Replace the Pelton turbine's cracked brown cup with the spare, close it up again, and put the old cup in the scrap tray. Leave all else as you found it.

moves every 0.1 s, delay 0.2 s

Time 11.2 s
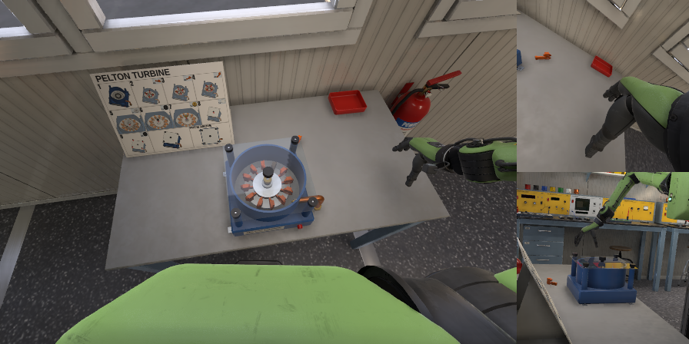C562 R607641331500600500503500600096t515488623i521606624m504606625r487607622e621533266 E501562

hold
R498496503501499500500
R496490508502497501500
R494484512503495501500
R493481514504494502500
R492478515505493502500
R491477515505493502500
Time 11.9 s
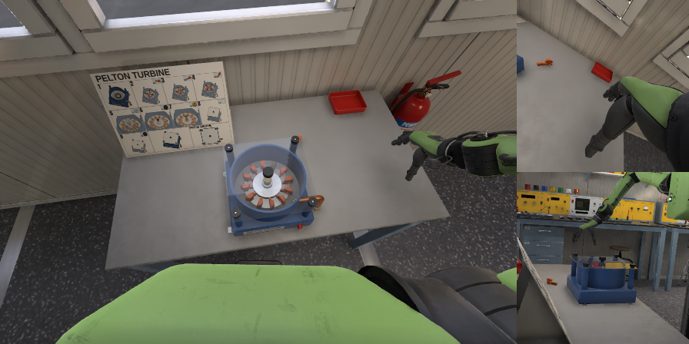C562 R605635336498600504497496600096t515488623i521606624m504606625r487607622e621531265 E501562

R491475515505492502500
R490472516506491502500
R490470516507491502500
R489468514507491501500
R489466514507490501500
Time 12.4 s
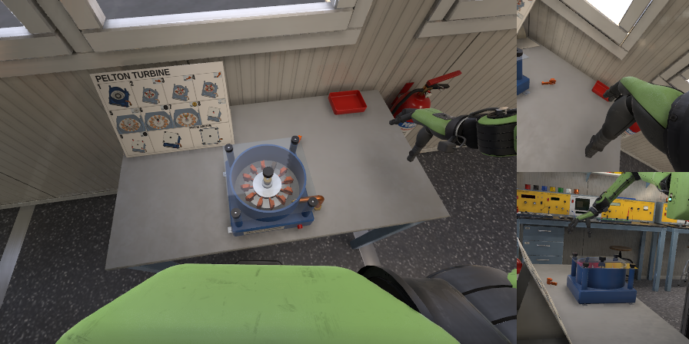C562 R600621344493599513482486597096t515488623i521606624m504606625r487607622e621527262 E501562

R488464513508490501500
R489464512508490501500
R490464510508490501500
R490464508508489500500
R490464507508490500500
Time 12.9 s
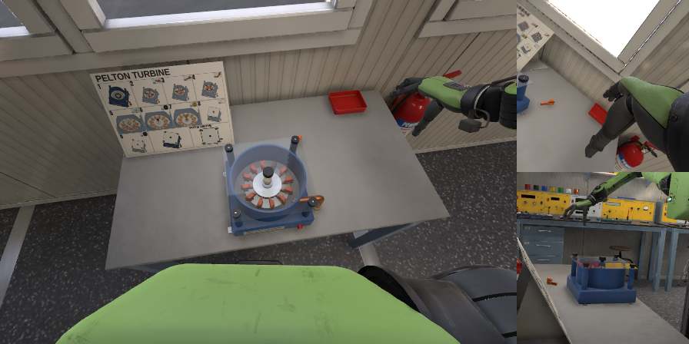C562 R594604351489597524467474591096t515488623i521606624m504606625r487607622e621523259 E501562

R491464506508490500500
R492466504508490499500
R492468503508491499500
R493470501507492500500
R493472500507492500500
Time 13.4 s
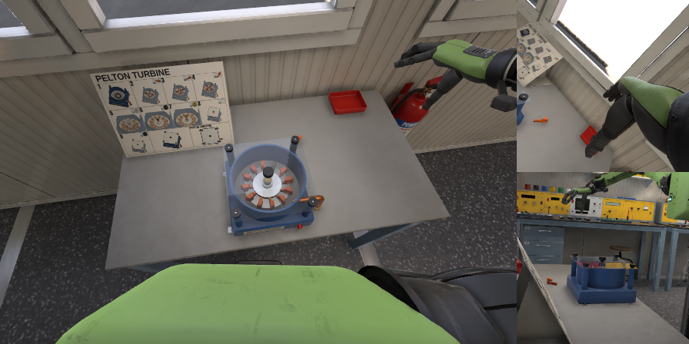C562 R589584355485592536449461577096t515488623i521606624m504606625r487607622e621519255 E501562

R493475499507493499500
R493478499506493499500
R494481498505494499500
R497487499503496499500
R499493499
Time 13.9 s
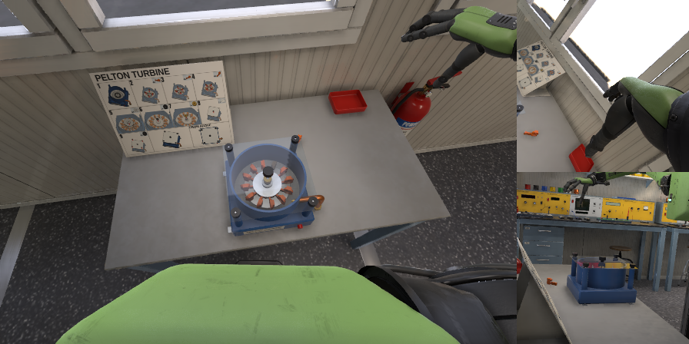C562 R585569355481588544439454565096t515488623i521606624m504606625r487607622e621517251 E501562

hold
hold
R500501500
R500502500
R500504500e501506499
R499508500e501510499
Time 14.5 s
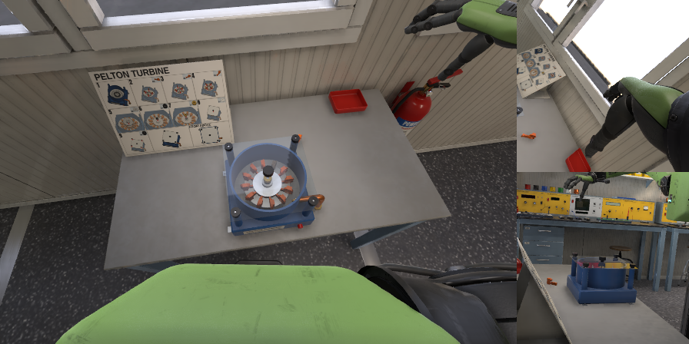C562 R585568355481587545438454564096t515488623i521606624m504606625r487607622e621516251 E501562

R499512500e500514499
R500516500e500516500
R500519500e501520500
R500523500e501524500
R500527500e501526500
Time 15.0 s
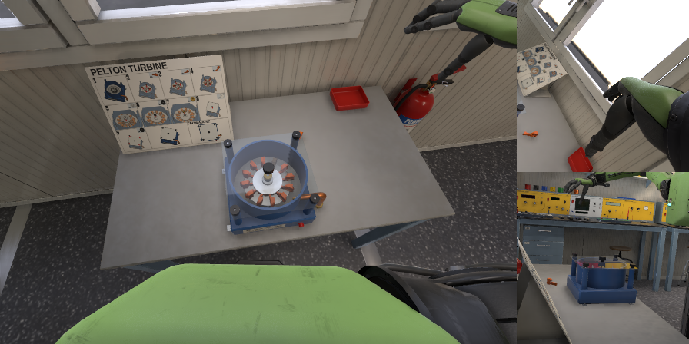C562 R585568355481587545438454564096t515488623i521606624m504606625r487607622e621518251 E501562

R500528500e502527500
R499526500e501526500
R499524500e501525500
R499523500e501524500
R500522500e500524500
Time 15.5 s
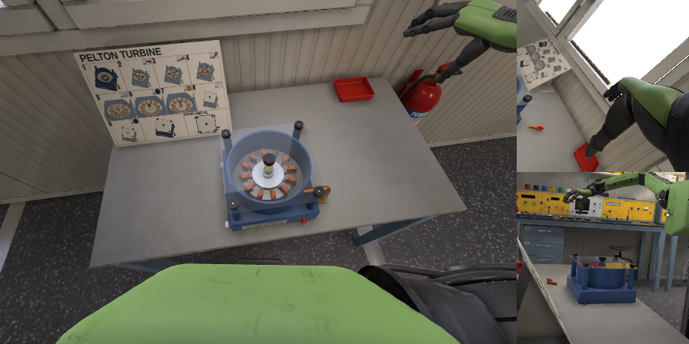C562 R585570355481587545438454564096t515488623i521606624m504606625r487607622e621518251 E501562

R500524501e501524500
R500524501e501524500
R499524500e501524500
R499523500e501524499
R500521500e500523499
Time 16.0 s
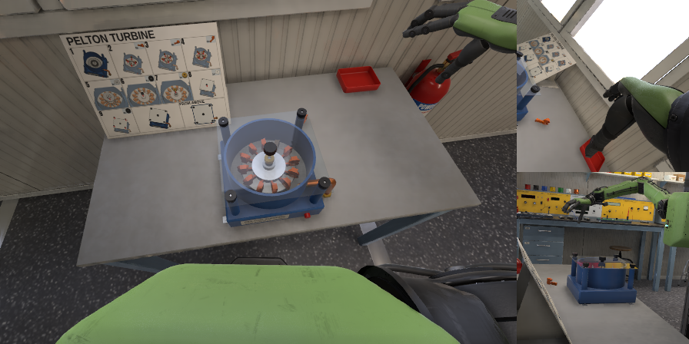C562 R585570355481587545438454564096t515488623i521606624m504606625r487607622e621519251 E501562

R500522501e500523499
R500523501e500524500
R499523500e501524500
R500523500e501524499
R500524500e501525500
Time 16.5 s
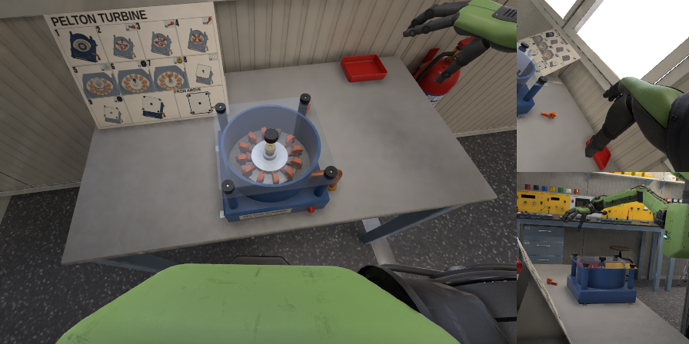C562 R585569355481587545438454564096t515488623i521606624m504606625r487607622e621518251 E501562

R500524500e501524500
R499524500e501524500
R499523501e501524500
R499523501e501524499
R500522500e500523499
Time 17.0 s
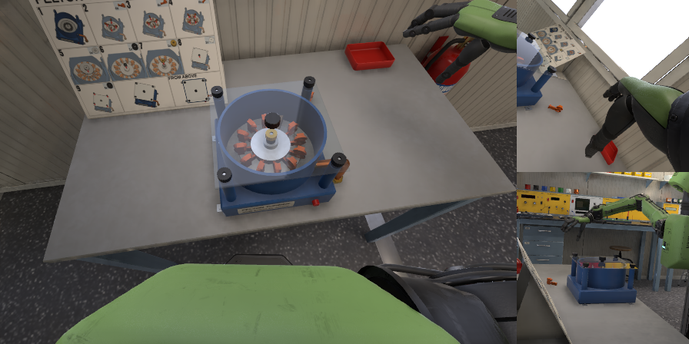C562 R585570355481587545438454564096t515488623i521606624m504606625r487607622e621517251 E501562

R500523500e501524499
R500523501e501524500
R500523500e501524500
R499521500e500523499
R500517500e499521499
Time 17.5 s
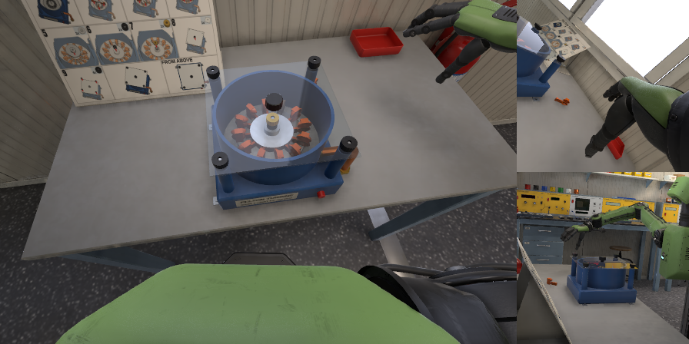C562 R585569355481587545438454564096t515488623i521606624m504606625r487607622e621518251 E501562

R500512500e500515499
R500508500e500510500
R499504500
hold
R500501500
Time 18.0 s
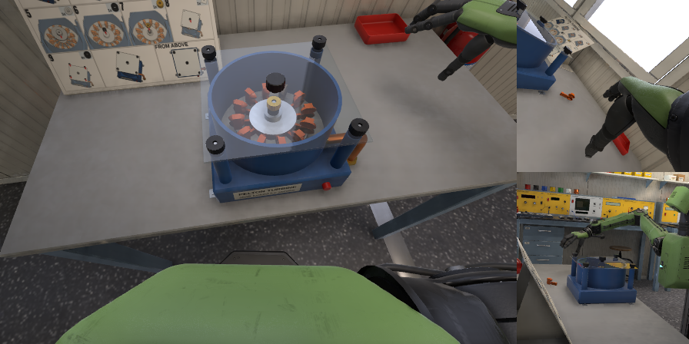C562 R585568355480587545438454563096t515488623i521606624m504606625r487607622e621516251 E501562

hold
hold
hold
E504490
E513466
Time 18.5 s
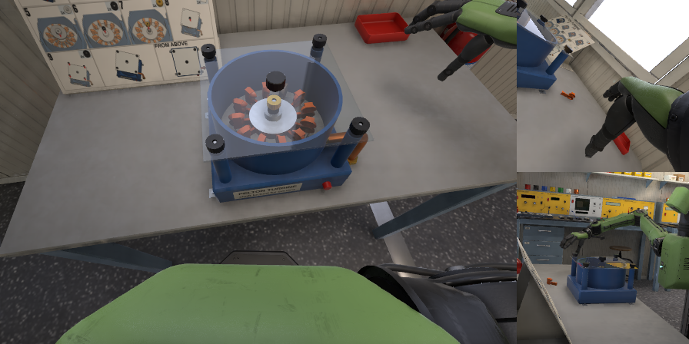C562 R585568355481587545438454564096t515488623i521606624m504606625r487607622e621516251 E501562

E523438
E529422
E526429
E517454
hold
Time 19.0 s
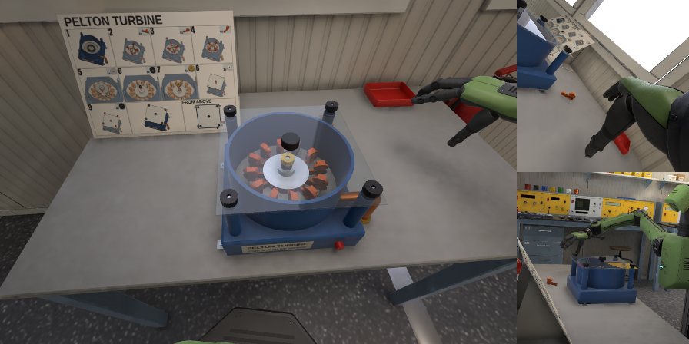C546 R597573340486587547445454570096t515488623i521606624m504606625r487607622e622522233 E507546

hold
hold
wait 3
R500499500
R500497500
R500494500501500500500e501496499
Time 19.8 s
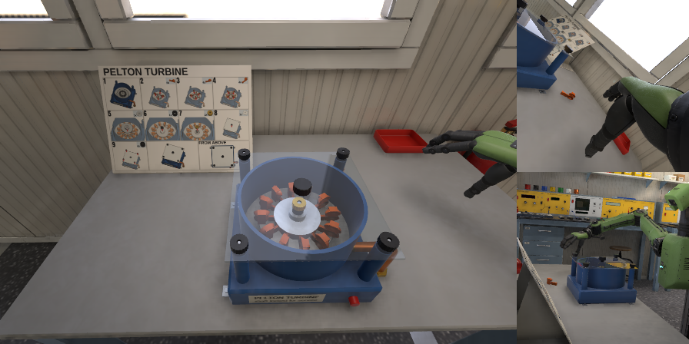C541 R601575336487587547448454571096t515488623i521606624m504606625r487607622e622523228 E509541

R499491500e501492499
R499487500e501487500
R499484500e500484500
R500481500e500480500
R500478500e500478500
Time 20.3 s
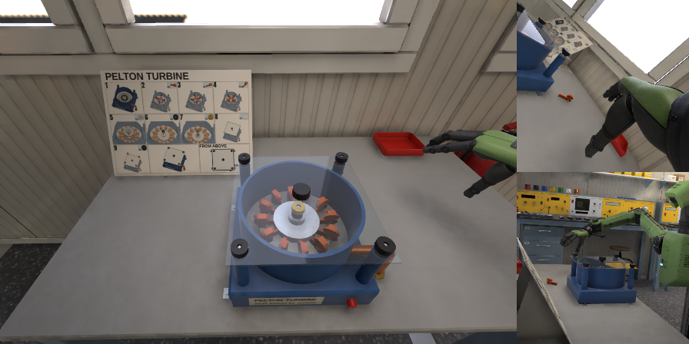C541 R601575337487587548448453571096t515488623i521606624m504606625r487607622e622523228 E509541

R500475500e499476500
R500473500e499475500
R500473500e499475500
R500476500e500476500
R500477499e500477500
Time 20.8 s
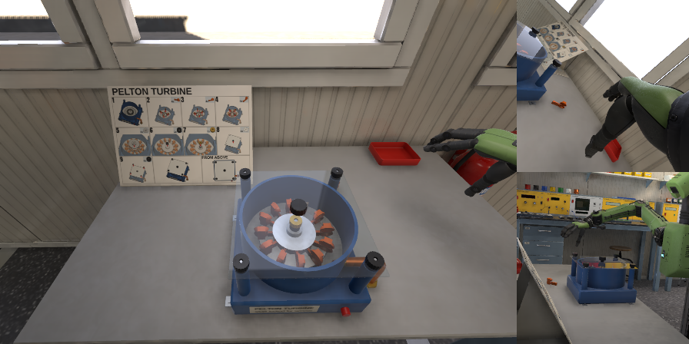C541 R601574337487587548447453571096t515488623i521606624m504606625r487607622e622522228 E509541

R499476499e500477500
R500476500e500476500
R500477500e500477500
R500478500e500477500
R499477499e500477500
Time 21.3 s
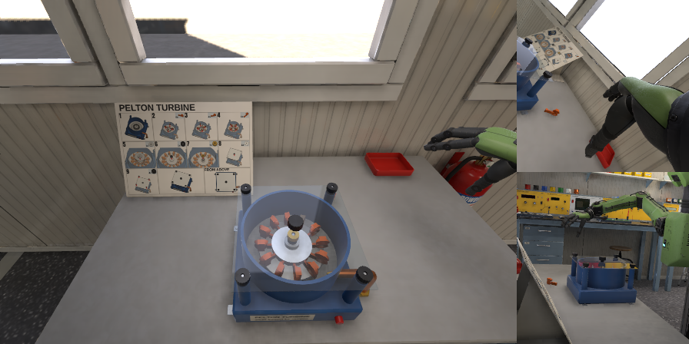C541 R601573337487587548447453571096t515488623i521606624m504606625r487607622e622522228 E509541

R499477499e500477500
R500476500e500476500
R500476500e499476500
R500476500e499476500
R500477499e500477500
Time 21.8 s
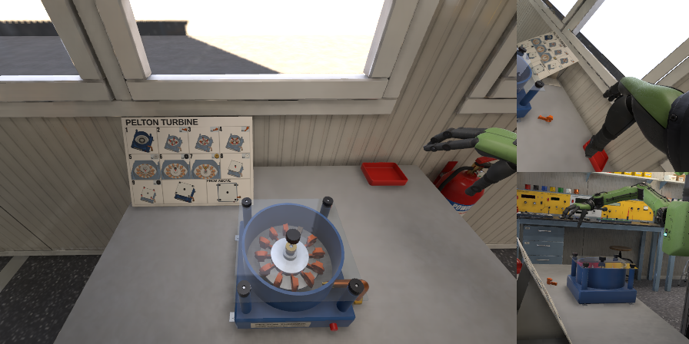C541 R601574337487587548447453571096t515488623i521606624m504606625r487607622e622522228 E509541

R500477499e500477500
R500477500e500477500
R499476500e500476500
R499476500e500476500
R500477499e500477500
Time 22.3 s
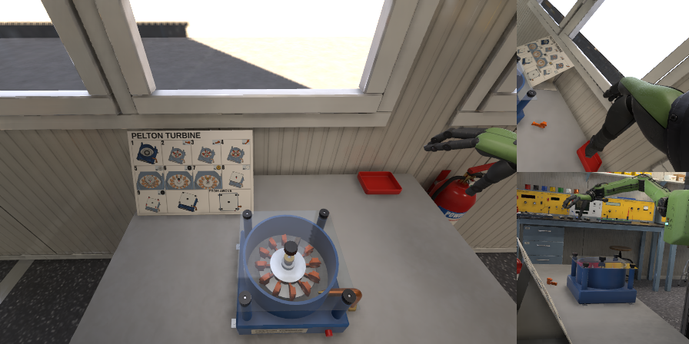C541 R601574337487587548448453571096t515488623i521606624m504606625r487607622e622522228 E509541

R500477499e500477500
R500476500e500476500
R500475500e499476500
R499477500e500477500
R499477499e500477500
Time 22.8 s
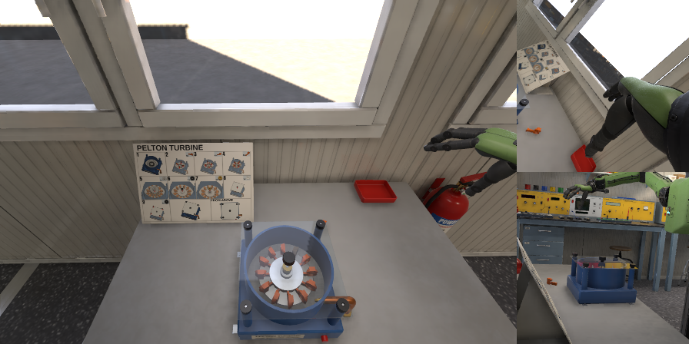C541 R601574337487587548447453571096t515488623i521606624m504606625r487607622e622522228 E509541

R500477499e500477500
R500476500e500477500
R500476500e500476500
R499476500e500476500
R500478500e500477500
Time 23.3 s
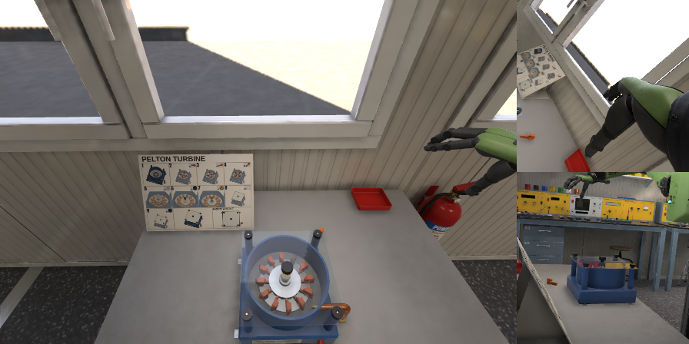C541 R601574337487587548447453571096t515488623i521606624m504606625r487607622e622522228 E509541

R500480499e501479500
R500484499e501481500
R500487500
R499491500e500491500
R499494500
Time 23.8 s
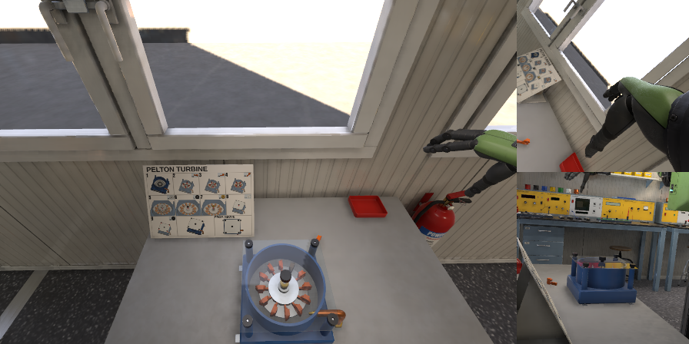C541 R601575336487587548447453571096t515488623i521606624m504606625r487607622e622524228 E509541

hold
hold
hold
hold
B500500505
B500500516
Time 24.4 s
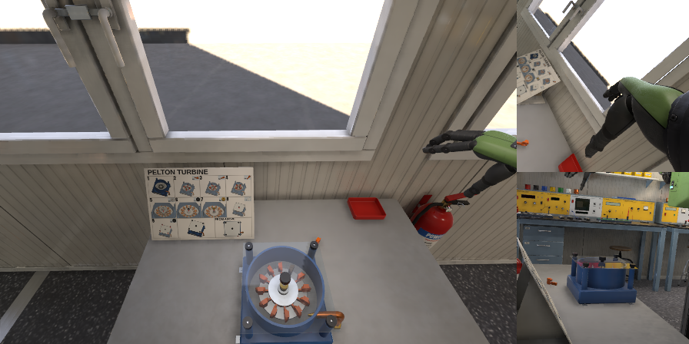C541 R601575336487587548448453571096t515488623i521606624m504606625r487607622e622524228 E509541

B500500531
B500500545
R498500501 B500500557
R498500501 B500500566
B500500572
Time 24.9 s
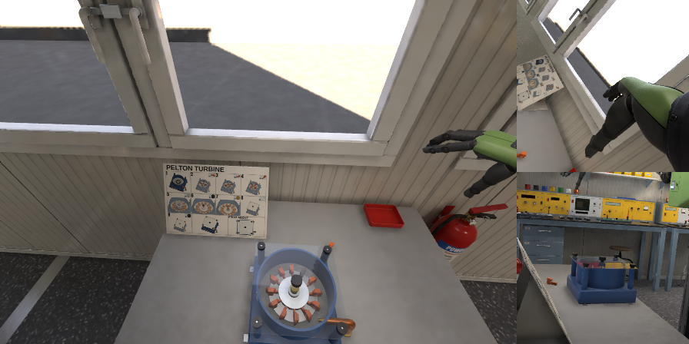C541 R600575336487587548447453571096t515488623i521606624m504606625r487607622e622524228 E509541

B500500575
B500500575
B500500572
B500500565
B500500556
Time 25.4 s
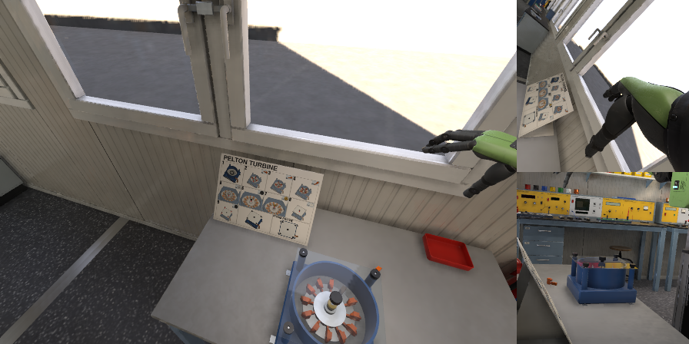C541 R600575336487587548448453571096t515488623i521606624m504606625r487607622e622524228 E509541

B500500545
B500500532
B500500518
R501499499
hold
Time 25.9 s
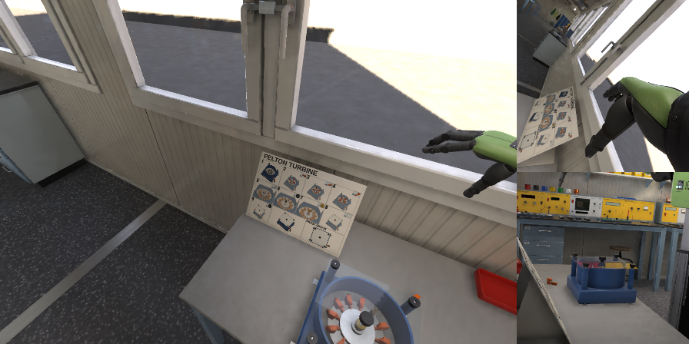C541 R600575336487587548447453571096t515488623i521606624m504606625r487607622e622524228 E509541

hold
R500500500
hold
hold
hold
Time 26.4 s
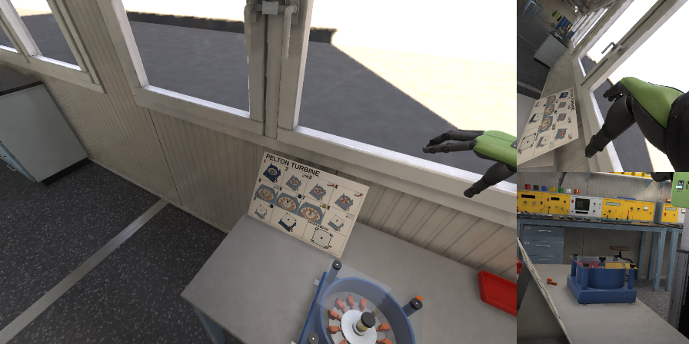C541 R601575336487587548448453571096t515488623i521606624m504606625r487607622e622524228 E509541

E498500
E482506
E453516
E418529
E389539
E374544
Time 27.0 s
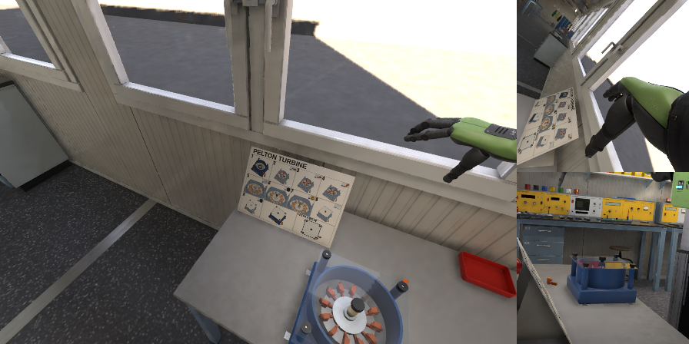C544 R583574351480587545437453562096t515488623i521606624m504606625r487607622e621523248 E500544

E376543
E395537
E429525
hold
hold
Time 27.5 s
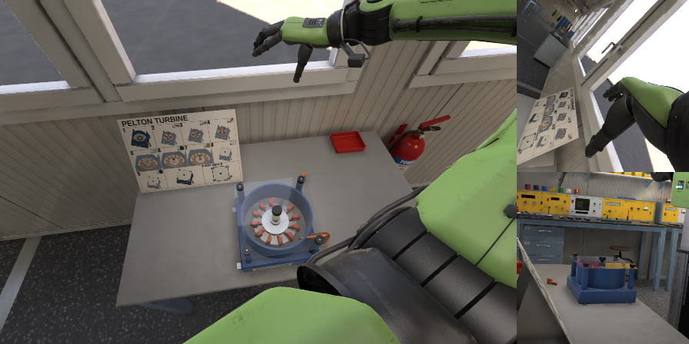C556 R500570380458587526413453516096t515488623i521606624m504606625r487607622e589518315 E466556

hold
hold
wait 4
Ri501500500r500487501
Ri502500500m501500500r500460494
Ri502500500m502500500r502439468
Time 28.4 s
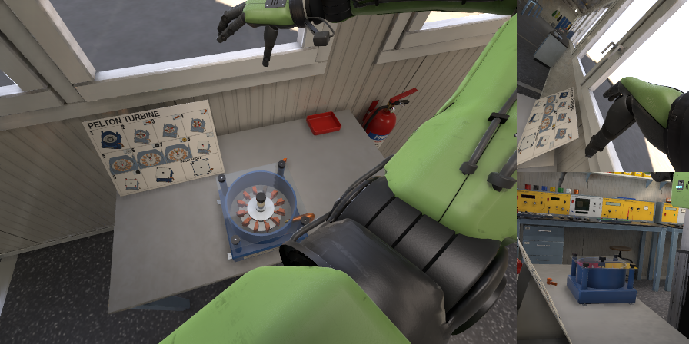C557 R492569380457587524412453512096t515488623i521606624m504606625r487606622e584518320 E463557

Rr503450451
Rr503477453
hold
Rr500500491
Rt500501501i501499501m500498500
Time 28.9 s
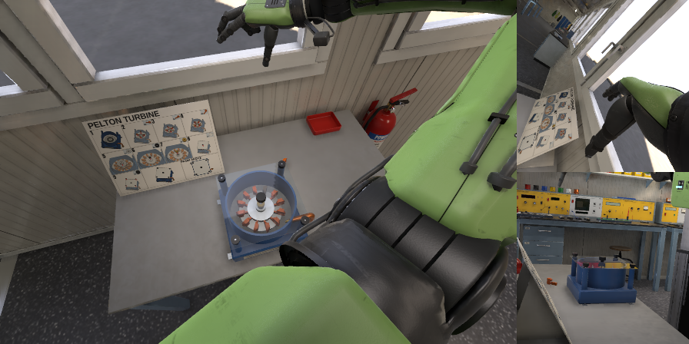C557 R492569380457587524412453512096t515488623i523606624m506606625r490540568e584518320 E463557

R500505500500500499500t500504501i500497501r500500499
R501512499499500498500t500501500i500497501m500499500
R502519499498500497500t500502501m500498500
R503522499498500496500t500503501
R504524498498499496500t500508502i500501500m500498500
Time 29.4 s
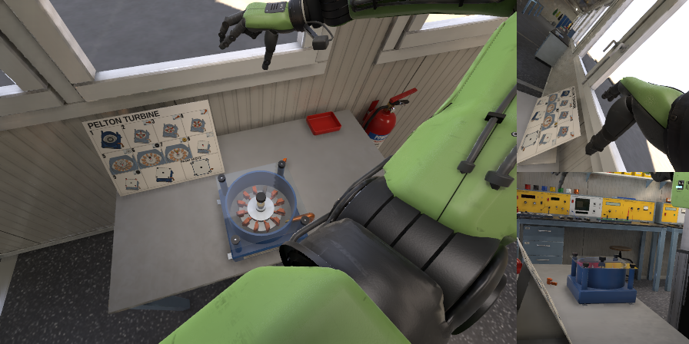C557 R492574380459588523411455512096t515490624i523601626m506604625r490540566e584519321 E463557

R505526498498499495500t500502500i500502499
R506529497498499495500t500502500i500498500m500495500
R506531496498499495500t500501499i500496500
R507532495498500494500t500502500i500495500m500495500
R508532494497499494500t500511502i500496501m500495501r500500499
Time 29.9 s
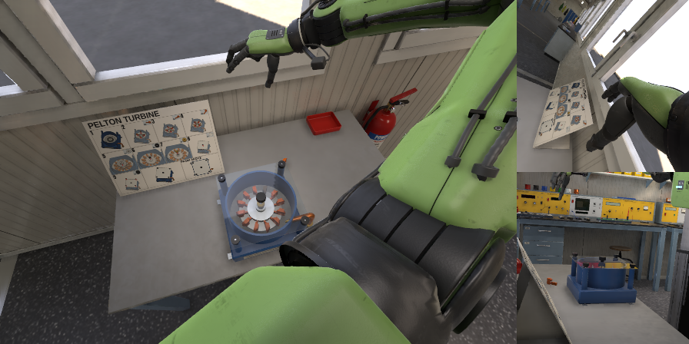C557 R496589378466592519408463512089t515496625i523599626m506599625r490540566e582522324 E463557

R508533493497499494500t500501500i500501500m501499500r499500500
R509534492497499494500t500505500i500498500m500497500r499500500
R511533492497499494500t500518500i500490501m500490500r500500498
R512533491497498494500t500501499i500498499m500496500r501500501
R513533490497498493500t500498499i500499499m500498500
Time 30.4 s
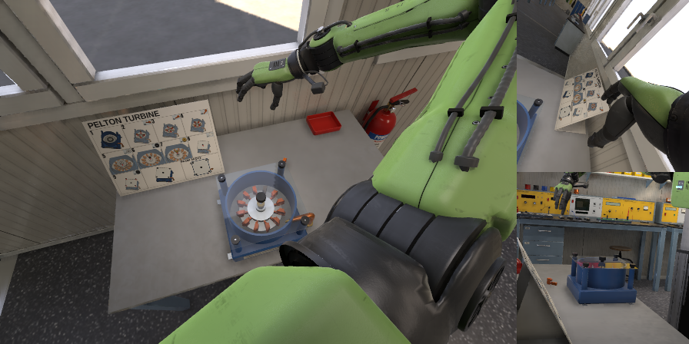C557 R500605375475596514405473513078t515502625i523595626m506595625r489540566e581525326 E463557

R513533489497499493500t500494499i500501499m500500499
R513532489497499494500i500496500m500498500
R514530487497498494500t500512500i500495501m500494500r500500498
R515529487497498494500t499500500i501500500m500499500r499500500
R514527487498498494500t500506500i500497500m500497500
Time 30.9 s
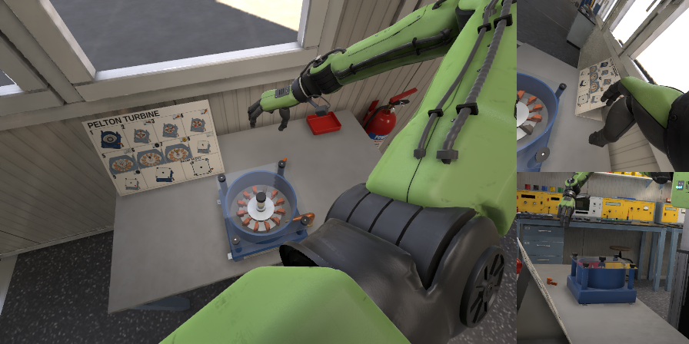C557 R509624368486599507402485511066t515507625i523589626m506588625r490540566e579530329 E463557

R513525487498498495500t501517498i500489499m500490498r500500498
R513523488497498495500t500502500i500498500m500496500r501500500
R513521489497499495500i500497500
R511519489498499495500t499493500i500499500m500501501r500500501
R510517489498499496500
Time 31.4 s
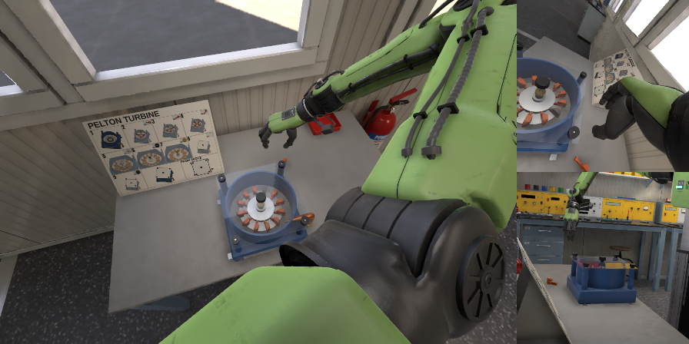C557 R517637361495600502400495508053t515515625i524584626m506582625r491540565e578534331 E463557

R510514490498498497500i500498500
R507509493m500499500
R503504497499500499500
hold
hold
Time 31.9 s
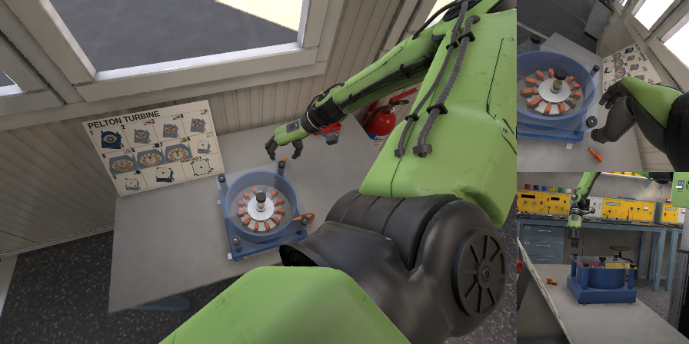C557 R521643357500600500400500507053t515513624i523581626m506580625r490540566e578536331 E463557

hold
hold
R499501500500504500500
R499502500500507500500t500502500
R499502500500505500500t500501500i500499500
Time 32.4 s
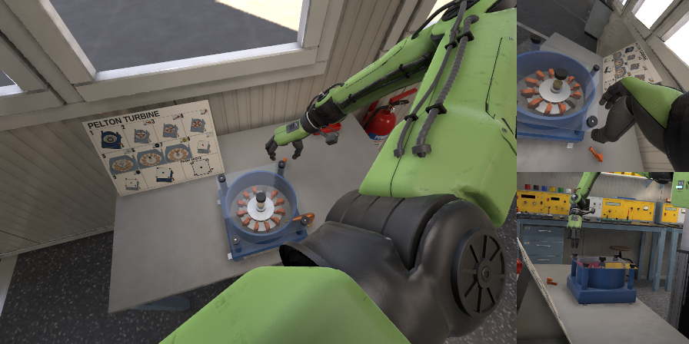C557 R521643357500600499400500509053t515513624i523581626m506580625r490540566e578536331 E463557

R499501500500502500500
R499500500
hold
hold
R500501500501504500500t500499500
R500502500501508500500
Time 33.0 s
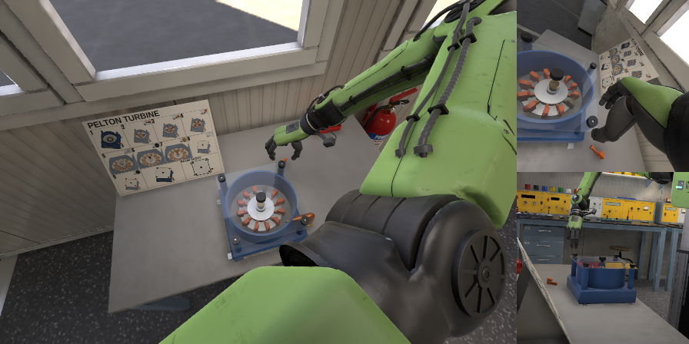C557 R521644357500600499401500514051t515514624i523580626m506580625r490540566e578536331 E463557

R500502499500510500500
R500503499500511500500t500501500m500499500
R500504500500513500500t500501500
R500503500500514500500
R499502500500515500500
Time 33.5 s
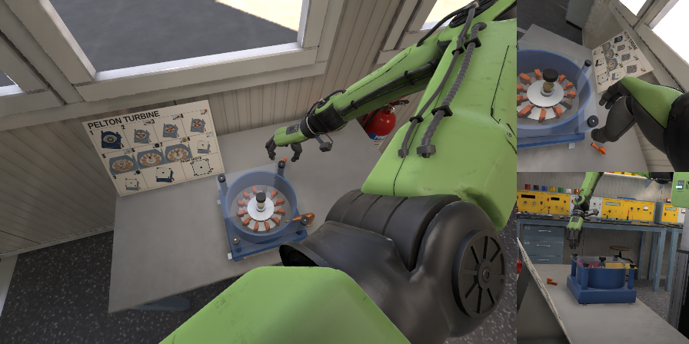C557 R520645357500600500404500529051t515514624i523580626m506580625r490540566e581538329 E463557

R499502500500516500500t500501500i500499500
R500501499500517500500
R500501499500517500500
R500500500500517500500m500499500
R500499500500518500500
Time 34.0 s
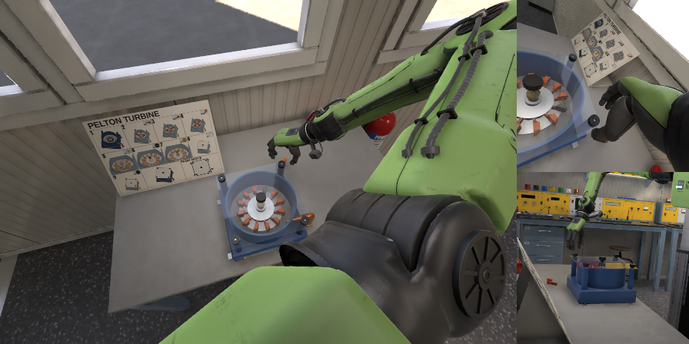C557 R520646357500600499417500555050t515515624i523579626m506580625r490540566e584540327 E463557

R500498500500518500500i500499500
R500497500501517500500
R500496500501516500500t500501500m500499500
R500497500500516500500i500499500
R499498499500515500500
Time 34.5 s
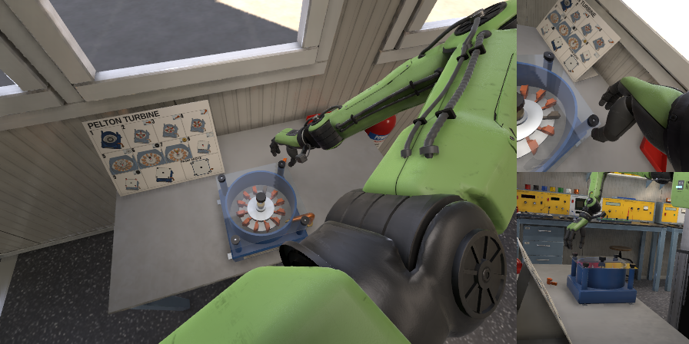C557 R520645357500600500439500579049t515515624i523578626m506579625r490540566e582539329 E463557

R499499500500515500500
R499501500500514500500t500501500
R499503500500512500500
R499504500500510500500
R500505500500509500500
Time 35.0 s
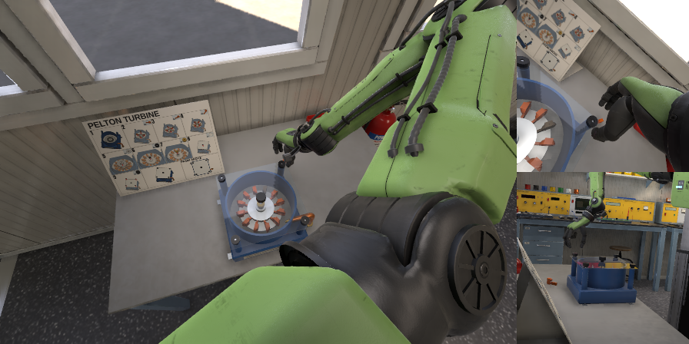C557 R520645358499600500462500593047t515516624i523578626m506578625r490540566e571534335 E463557

R500504500
hold
hold
hold
R500503500e498502501
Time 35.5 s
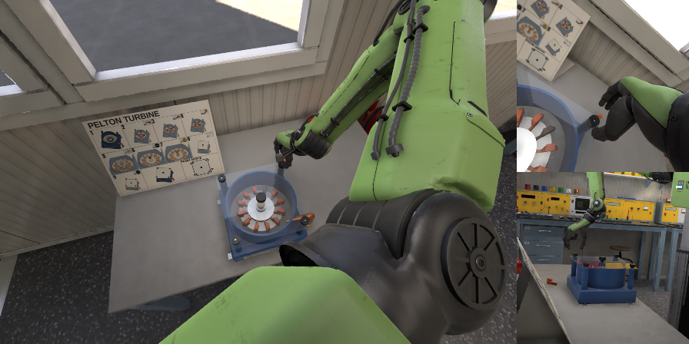C557 R520646358499600500472500596047t515516624i523578626m506578625r490540566e564533338 E463557

R500509500e498509501
R500516500e499516500
R500518500e500519500
R500515500e499515500
R500507499
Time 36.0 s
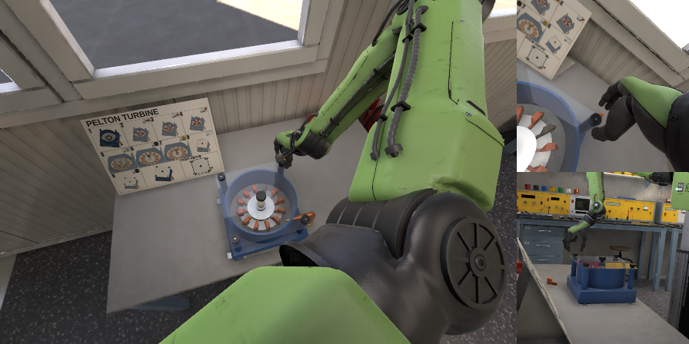C557 R520647358500600500472500596047t515516624i523578626m506578625r490540566e564535338 E463557

hold
hold
hold
hold
R499500500501501500500
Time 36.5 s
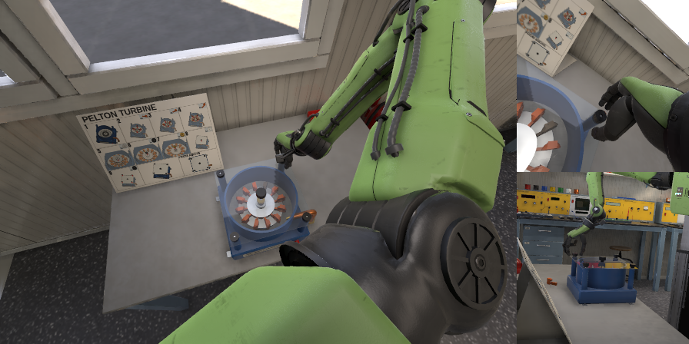C557 R520647358500600499472500596047t515516624i523578626m506578625r490540566e564534338 E463557

Rt500504500i500495500m500496500
Rm500495500
Rt500504500i500494500m500495500
R500499500t500504500i500494500m500495500
Ri500494500m500495500
